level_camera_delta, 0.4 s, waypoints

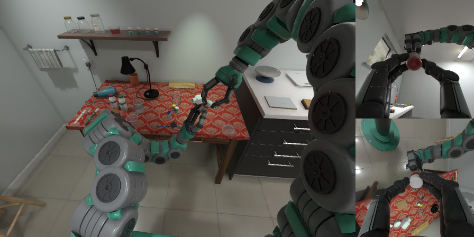R 124 352 480, -49 86 -12, -87 -47 16, 20, tips 0 -18 145, 12 17 146, -12 20 147. L 101 390 476, 49 -87 11, 10 -7 -99, 18, tips 0 19 145, 12 -18 147, -12 -16 147. Camera 738, 0 67 74, 100 0 0

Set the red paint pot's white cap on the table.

R500500500502496500485t500510496i500495498m500488496 L500500500497504499485t500486495i500514495m500510496
